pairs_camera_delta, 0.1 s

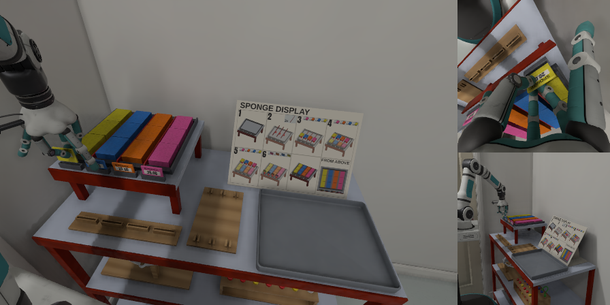R -418 -2 576, -9 71 70, 15 -68 71, 1, tips 0 -7 145, 97 -31 142, 5 8 147, -6 8 148, -89 -29 145. Base. Camera 596, 5 -78 -62

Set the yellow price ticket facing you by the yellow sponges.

position x=+0 y=+1 z=+2 rotation rx=+0.1 ry=+0.0 rz=+0.0 grip=-1 thumb thumb_x=-1 thumb_y=+12 thumb_z=-8 index index_x=+3 index_y=-1 index_z=-2 middle middle_x=-10 middle_y=-13 middle_z=-10 ring ring_x=+9 ring_y=-11 ring_z=-9 little little_x=+0 little_y=+0 little_z=+0 | base forward=+0 left=+0 turn_left=+0.0
